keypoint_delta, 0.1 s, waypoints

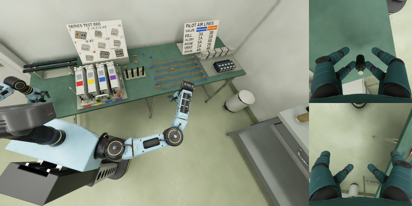R 232 797 376, -8 100 -5, -47 0 88, 112, tips 19 -74 128, 19 73 128, -19 25 130, -19 -25 130. L -758 866 397, -1 100 0, -13 0 -99, 48, tips 19 32 131, 19 -32 131, -19 -17 129, -19 18 129. Base. Camera 966, 8 90 43, 100 -9 0

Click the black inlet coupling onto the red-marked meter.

R500500500 L547487501491499505515500490t500499500i500500500m500516493r500484493 B500500500
